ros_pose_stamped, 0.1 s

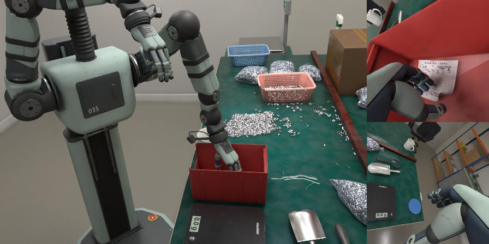R 400 75 1202, 0 0 -100, 100 0 0, 81, tips 13 -10 103, 18 89 104, 3 90 105, -11 90 102. L 423 258 796, -17 -2 -98, -98 -9 17, 36, tips 13 -15 104, 18 -64 106, 4 -63 105, -10 -64 102. Camera 1104 -302 1487, -74 46 -48, 56 82 -8
right_pose: {position: {x: 0.3997, y: 0.0746, z: 1.2018}, orientation: {x: 0.707, y: 0.707, z: -0.001, w: 0.000}}
right_gripper: {position: 0.0806}
right_thumb: {thumb_x: 0.0125, thumb_y: -0.0103, thumb_z: 0.1033}
right_index: {index_x: 0.0178, index_y: 0.0890, index_z: 0.1043}
right_middle: {middle_x: 0.0033, middle_y: 0.0896, middle_z: 0.1053}
right_ring: {ring_x: -0.0106, ring_y: 0.0899, ring_z: 0.1022}
left_pose: {position: {x: 0.4226, y: 0.2580, z: 0.7960}, orientation: {x: 0.736, y: -0.672, z: -0.058, w: 0.064}}
left_gripper: {position: 0.0357}
left_thumb: {thumb_x: 0.0127, thumb_y: -0.0152, thumb_z: 0.1044}
left_index: {index_x: 0.0178, index_y: -0.0637, index_z: 0.1056}
left_middle: {middle_x: 0.0037, middle_y: -0.0633, middle_z: 0.1051}
left_ring: {ring_x: -0.0101, ring_y: -0.0644, ring_z: 0.1018}

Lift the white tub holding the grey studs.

right_pose: {position: {x: 0.3996, y: 0.0745, z: 1.2018}, orientation: {x: 0.707, y: 0.707, z: -0.001, w: 0.000}}
left_pose: {position: {x: 0.4226, y: 0.2571, z: 0.8001}, orientation: {x: 0.736, y: -0.672, z: -0.058, w: 0.064}}
left_gripper: {position: 0.0363}
left_thumb: {thumb_x: 0.0125, thumb_y: -0.0150, thumb_z: 0.1044}
left_index: {index_x: 0.0178, index_y: -0.0635, index_z: 0.1056}
